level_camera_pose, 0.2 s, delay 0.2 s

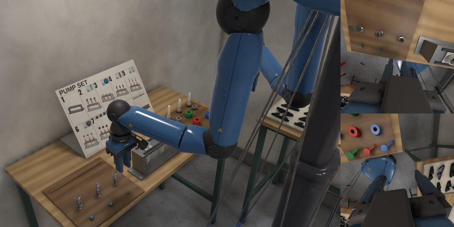R 364 728 1282, 0 100 0, 65 0 76, 94. L -143 775 837, 0 100 1, 66 -1 76, 24. Base. Camera 1710, 1 55 83, 100 -2 0
R591682571500600500565500576094 L464694459500600501566499576024 B500500500

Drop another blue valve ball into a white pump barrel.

L455701444499600500566500576024
